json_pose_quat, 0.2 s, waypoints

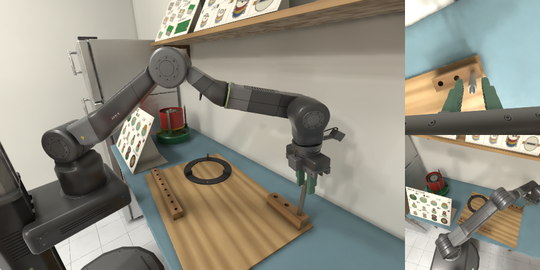R 504 -615 161, 15 -9 -98, -51 -86 0, 29. Base. Camera -14 -732 520, 63 67 -39, 72 -70 -4
{"arm": {"position": [0.504, -0.615, 0.161], "rotation": [0.024, 0.960, -0.264, 0.084], "gripper": 0.029}, "base": [0.000, 0.000, 0.000]}

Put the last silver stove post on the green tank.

{"arm": {"position": [0.504, -0.614, 0.152]}}
